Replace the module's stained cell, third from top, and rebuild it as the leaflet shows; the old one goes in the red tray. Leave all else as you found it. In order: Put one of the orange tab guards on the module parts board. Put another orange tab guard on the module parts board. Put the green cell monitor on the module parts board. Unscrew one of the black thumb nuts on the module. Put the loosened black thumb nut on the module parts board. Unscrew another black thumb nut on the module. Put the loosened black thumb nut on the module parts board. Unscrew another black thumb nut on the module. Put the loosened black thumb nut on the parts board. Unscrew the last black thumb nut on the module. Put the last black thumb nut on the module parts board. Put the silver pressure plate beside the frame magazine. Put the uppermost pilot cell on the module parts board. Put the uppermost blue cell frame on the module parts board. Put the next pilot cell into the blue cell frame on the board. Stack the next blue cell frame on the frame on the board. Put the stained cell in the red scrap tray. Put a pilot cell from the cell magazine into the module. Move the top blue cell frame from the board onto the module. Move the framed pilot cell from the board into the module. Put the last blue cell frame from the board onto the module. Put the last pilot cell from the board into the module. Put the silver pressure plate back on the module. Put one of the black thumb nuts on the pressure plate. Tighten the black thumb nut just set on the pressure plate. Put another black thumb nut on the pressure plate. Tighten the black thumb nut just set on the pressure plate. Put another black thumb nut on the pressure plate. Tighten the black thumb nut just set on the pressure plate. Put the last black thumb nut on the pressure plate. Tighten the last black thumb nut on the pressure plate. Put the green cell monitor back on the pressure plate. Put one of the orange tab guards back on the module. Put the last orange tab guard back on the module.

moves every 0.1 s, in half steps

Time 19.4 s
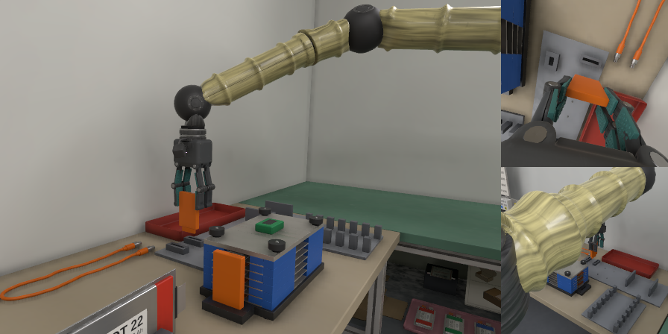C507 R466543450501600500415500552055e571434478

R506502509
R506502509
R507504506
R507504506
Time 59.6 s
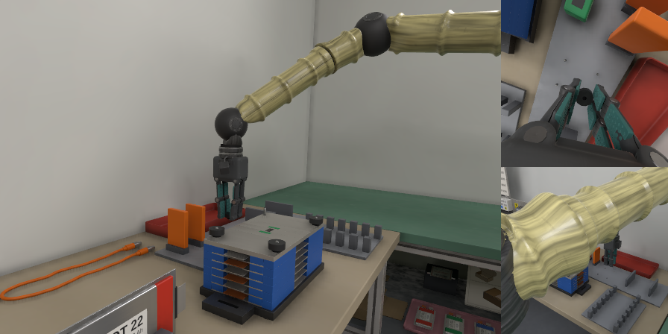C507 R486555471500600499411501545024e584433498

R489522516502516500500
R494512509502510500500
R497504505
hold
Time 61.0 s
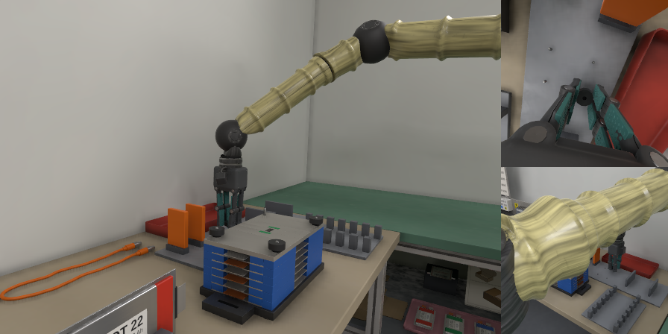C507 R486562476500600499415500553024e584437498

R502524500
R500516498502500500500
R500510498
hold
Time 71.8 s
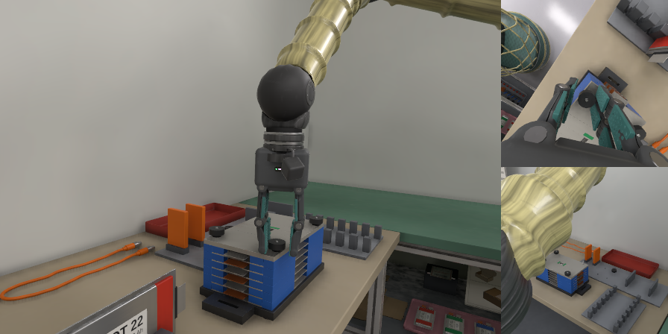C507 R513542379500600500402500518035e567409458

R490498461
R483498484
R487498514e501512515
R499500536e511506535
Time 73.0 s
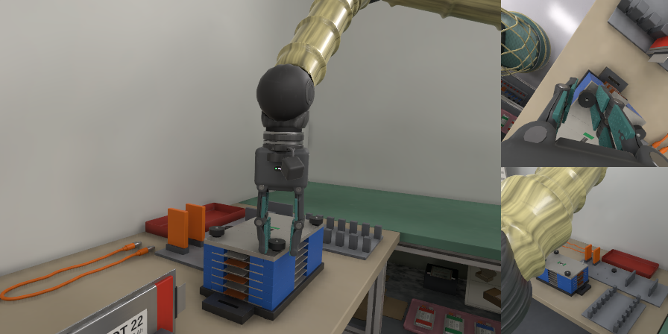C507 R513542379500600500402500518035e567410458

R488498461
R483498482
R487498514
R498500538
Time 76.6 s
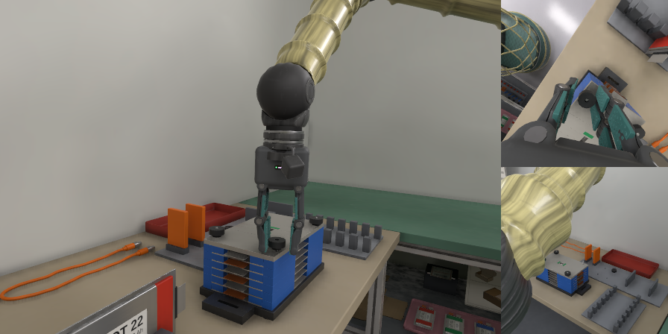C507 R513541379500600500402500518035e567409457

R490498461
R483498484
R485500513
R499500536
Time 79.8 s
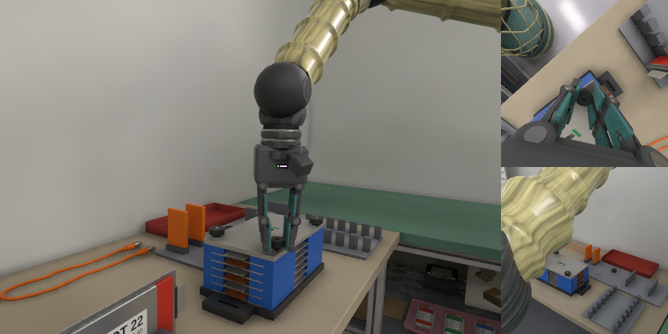C507 R512541381500600500401500484024e567412461

R500500498498398500500e501534527
R500498498500414500500
R500496500500452500500
R500494498
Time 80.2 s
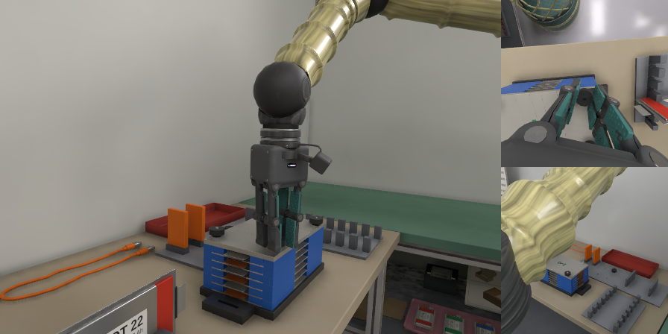C507 R512541381500600500420500439024e568416464

hold
hold
R500488500
R500476500
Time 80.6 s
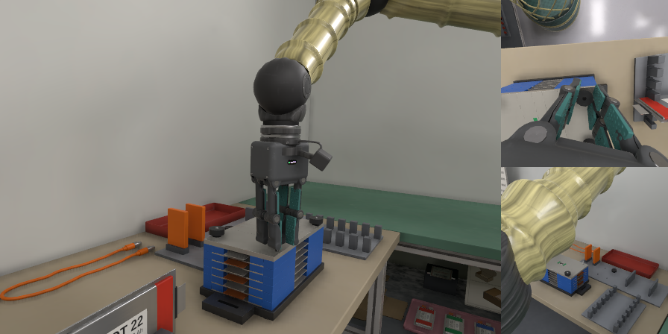C507 R512539381500600500421500439024e568415465

R499464504500502500500e510484512
R498460512500506500500e513482517
R492472527500514500500e516482522
R487488542500522500500e515492526
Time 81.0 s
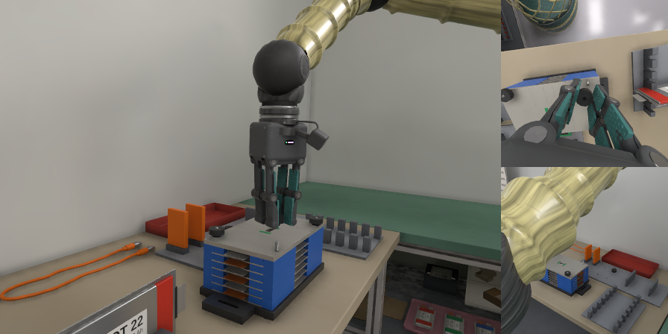C507 R511532384500600500418500443024e571411468

R483496564500532500500e519494535
R477498583500542500500e524494542
R474498599500548500500e527498548
R470500606502552500500e527498546
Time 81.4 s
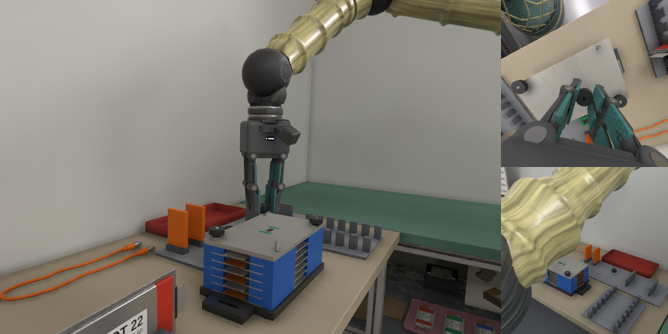C507 R507532401500600500404500470024e576410477

R470500606502552500500e526498542
R471500604500552500500e527498540
R471498604500552500500e525500538
R473500603502552500500e522504533
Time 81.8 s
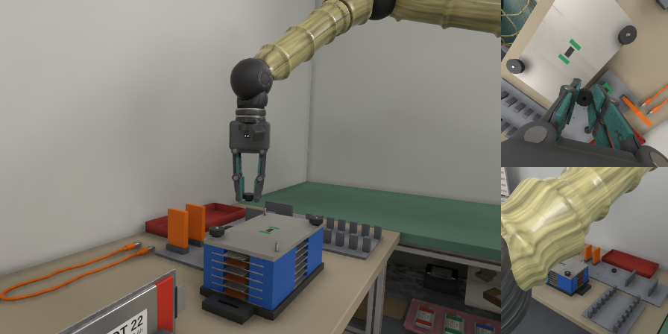C507 R499531428500600499401500515024e582410486

R475510591502546500500
R479522575502538500500
R484544560502530500500
R486562546502524500500e492540509
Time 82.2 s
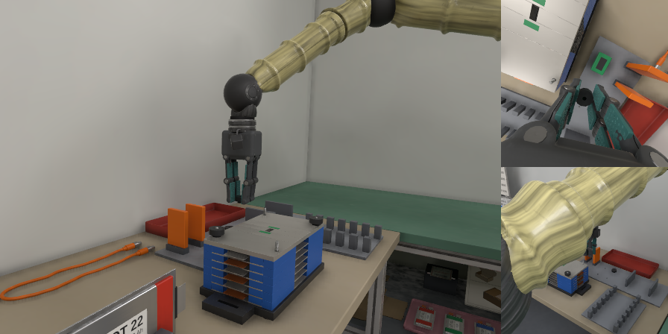C507 R495539444500600500409500542024e584414491

R490578537502518500500
R494582529500514500500
R496572522500510500500
R495552513502508502500
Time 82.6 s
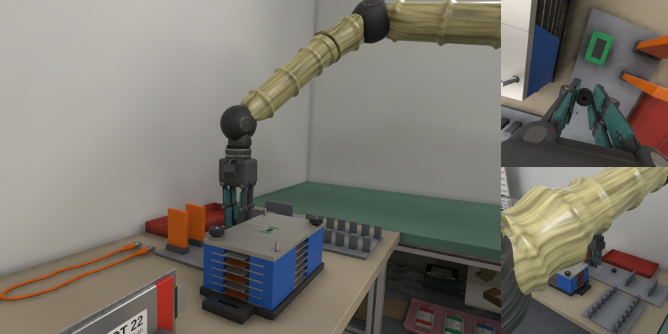C507 R493555450501600500414501551024e580425491

R498534510502506502500e496524501
R501522506
R499510504
hold
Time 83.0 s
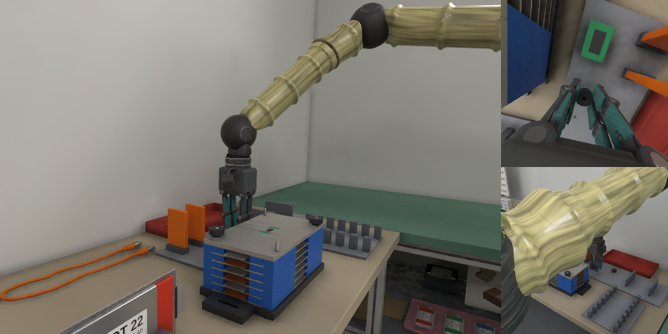C507 R492559451500600500415500552024e580428491

hold
hold
hold
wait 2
R505502505500502500500
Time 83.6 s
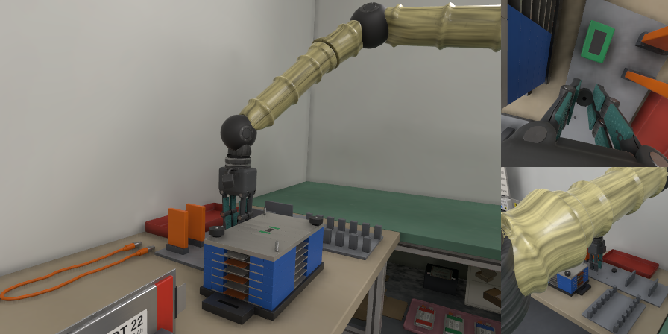C507 R492559451500600500415500552024e579428491

R510506512
R509514514
R508522512
R505524507
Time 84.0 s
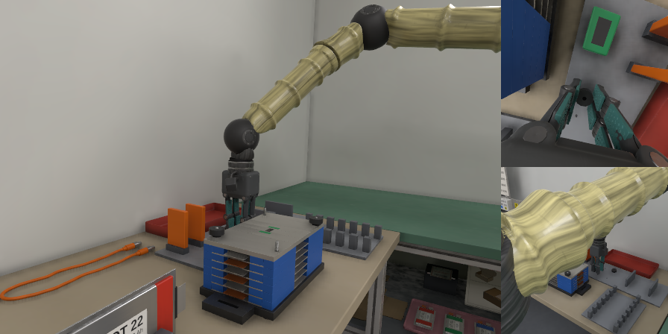C507 R494562454500600500415500553024e580430492

R502520502
R500516500
R502512498
R502506498
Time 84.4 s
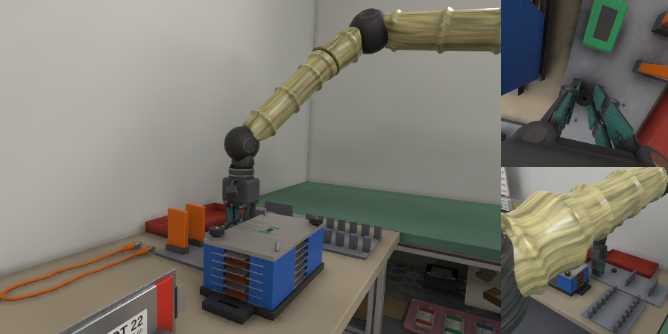C507 R495566454500600500415500553024e579432492

hold
R500500500
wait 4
R500502500
hold
hold
R500502500500500500516
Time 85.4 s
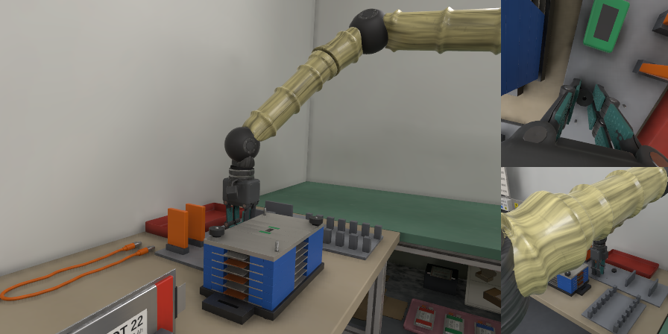C507 R495566454500600500415500553024e579432492

hold
hold
hold
R500492500
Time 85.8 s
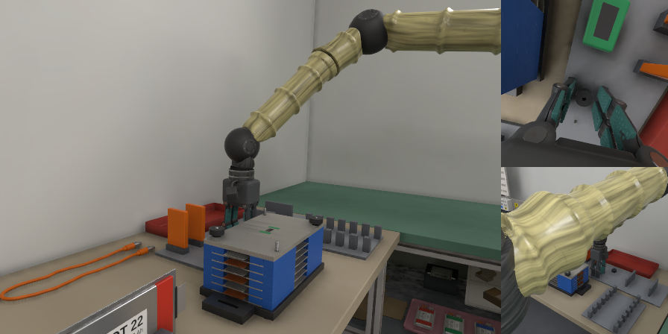C507 R495567454500600500415500553040e579432492

R500482498
R502462498500502500500e510482510
R503438496
R505416495500504500500
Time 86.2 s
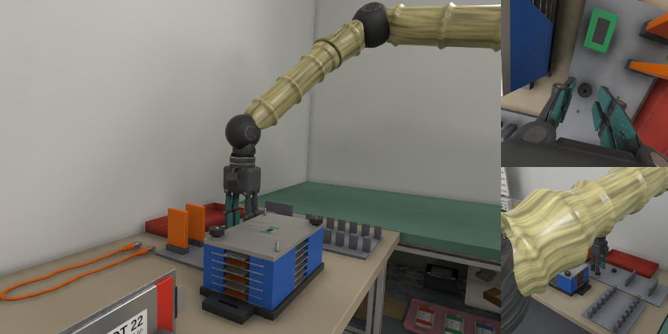C507 R495556454500600500416500554040e582427493

R510404490500508500500
R515404485498510500500e528436512
R520416480498512498500e527446510
R530436475500518498500e522448502
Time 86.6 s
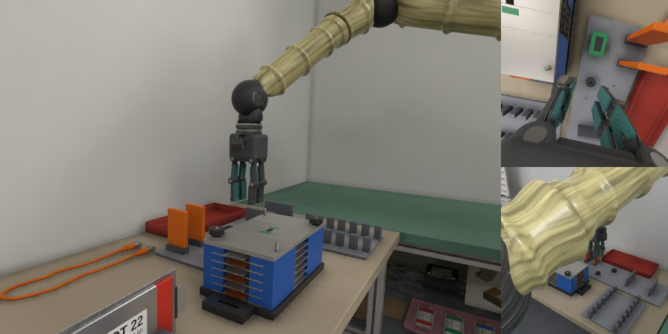C507 R499537451500600500421500561040e587413495

R540458465500526498500e517450495
R553476452500534498500e511452488
R568490438500542498500e506450479
R577496432500548500500e504446470
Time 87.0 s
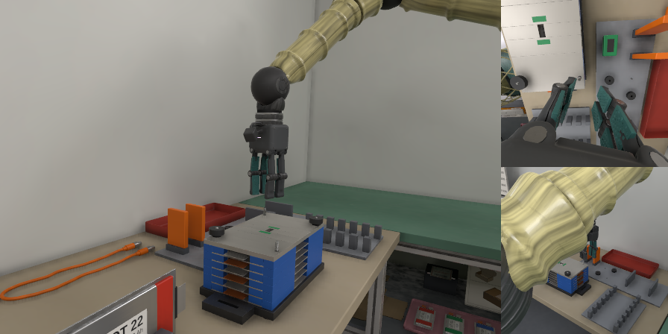C507 R512533440500600500441500581040e590402493

R582500429500550500500e500444461
R577498432500548498500e497446456
R569500441498544498500
R557502450498536498500
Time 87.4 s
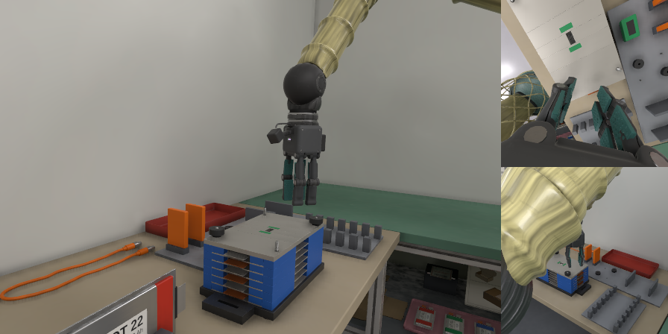C507 R528533426499600500472500596040e590389483

R545502460500530498500
R532502472500522498500
R520502482500512500500e497494487
R510504490498506500500e498502498
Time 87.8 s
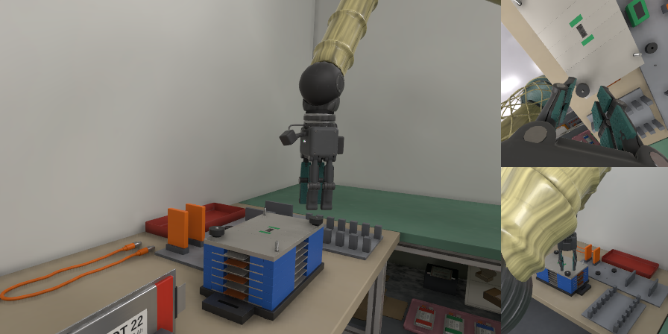C507 R535534420500600500486500599040e589384476

R505502497e500502500
Re500502502
hold
hold
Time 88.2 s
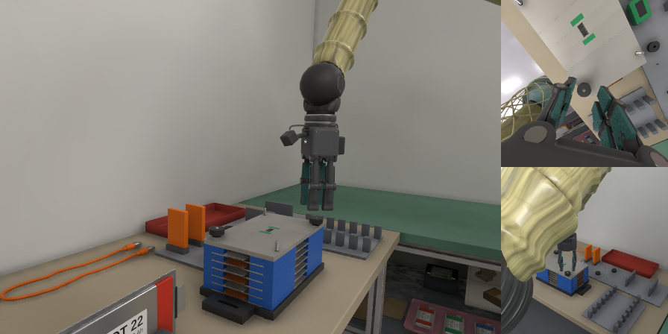C507 R535534420500600499487501599040e589384476

hold
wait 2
R502508498502500500500
R502518498
R502530498
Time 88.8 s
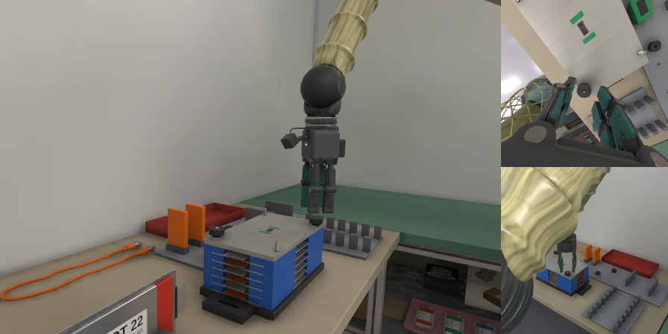C507 R535536420500600500486500599040e587385475

R502534500e483522492
R500528500e487518495
R500516500e491512496
R502506498e495504497
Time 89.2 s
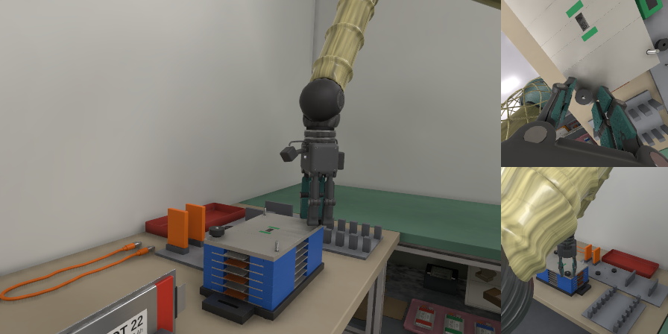C507 R535542420500600500486500599040e584388473

R502502498e498502500
hold
R500500500500500500481
hold
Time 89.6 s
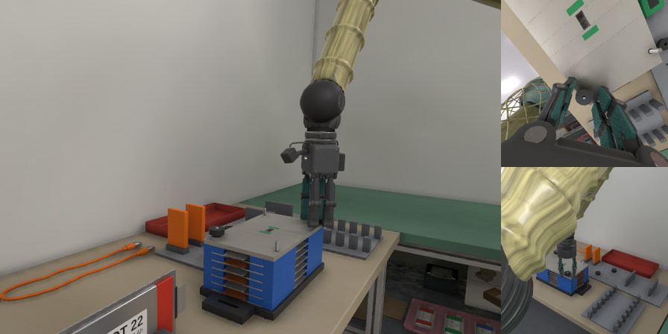C507 R535542420500600500487500599040e584388473

hold
hold
hold
R500500500500500500495
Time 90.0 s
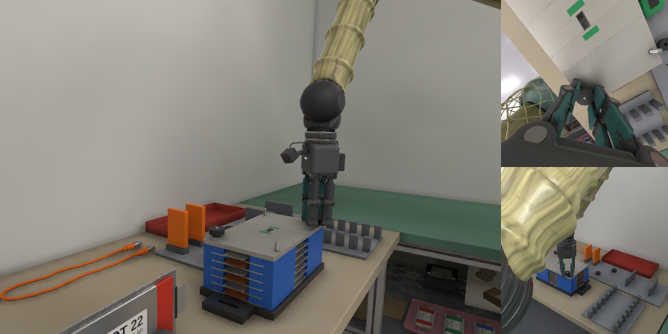C507 R535542420500600500486500599025e584388473

hold
hold
R500500500500454500500
R500500500500408500500e509530545
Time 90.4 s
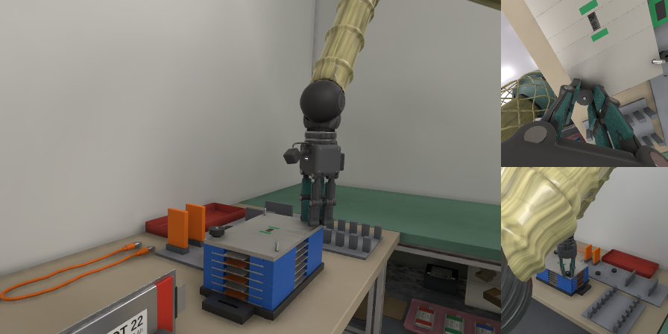C507 R535542420500600501464499593024e584389475

R500500500500394500500
R500500500498394500500e511536545
R500500500498394500500
R500500500498396500500e510532539
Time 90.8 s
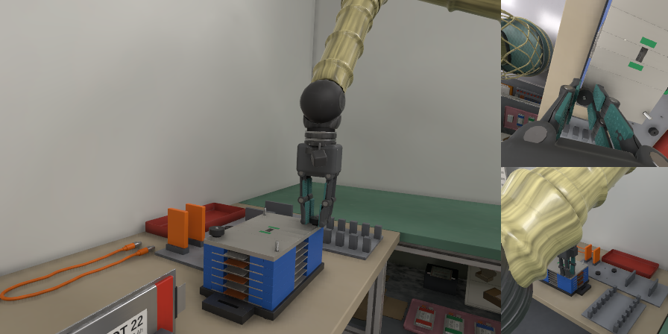C507 R535542420500600501408499538024e586396484

R500500500498432500500
R500500500498474500500
hold
R500500498500500498500
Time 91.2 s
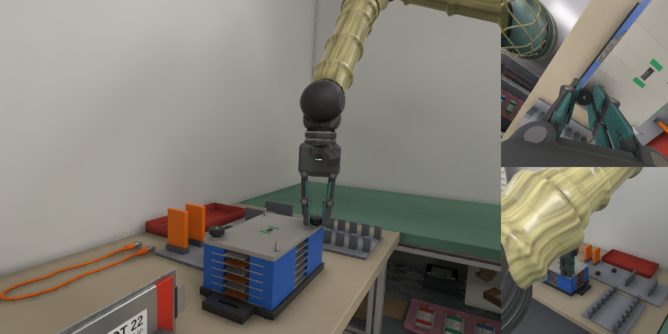C507 R535542420500600500402500518024e587399487

hold
R502500500500500500510
hold
hold
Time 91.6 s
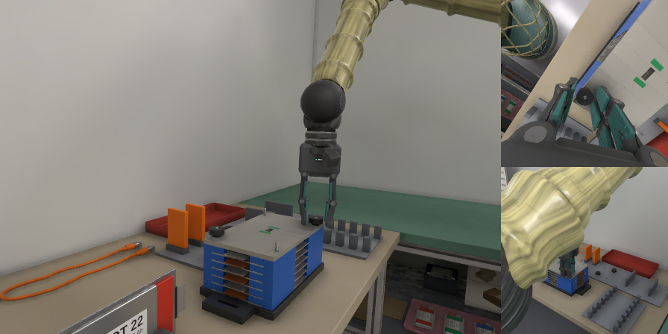C507 R535542420500600500402500518034e587399487

hold
hold
R503500496
R509500494
R506498481
